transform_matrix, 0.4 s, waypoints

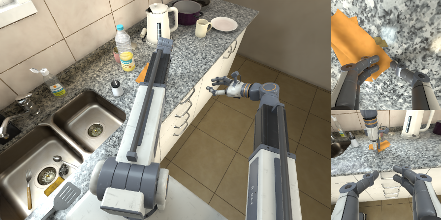R 608 208 1018, 3 91 -42, 100 -4 -1, 30, tips 0 -24 146, 12 23 147, -12 23 147. L 560 493 918, 0 18 -98, -5 -98 -18, 22, tips 0 17 144, 12 -22 147, -12 -22 147. Camera 19 44 1635, 46 34 -82, 60 -80 0
right matrix: 0.030 0.999 0.033 0.608 0.422 -0.043 0.906 0.208 0.906 -0.013 -0.423 1.018; gripper: 0.030; thumb: 0.000 -0.024 0.146; index: 0.012 0.023 0.147; middle: -0.012 0.023 0.147
left matrix: 0.999 -0.046 0.004 0.560 -0.046 -0.983 0.178 0.493 -0.005 -0.178 -0.984 0.918; gripper: 0.022; thumb: 0.000 0.017 0.144; index: 0.012 -0.022 0.147; middle: -0.012 -0.022 0.147

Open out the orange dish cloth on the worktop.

right matrix: 0.028 0.999 0.029 0.608 0.426 -0.039 0.904 0.207 0.905 -0.013 -0.426 1.018; thumb: 0.000 -0.024 0.145
left matrix: 0.999 -0.052 0.004 0.564 -0.052 -0.983 0.176 0.476 -0.005 -0.176 -0.984 0.915; gripper: 0.036; thumb: 0.000 0.031 0.148
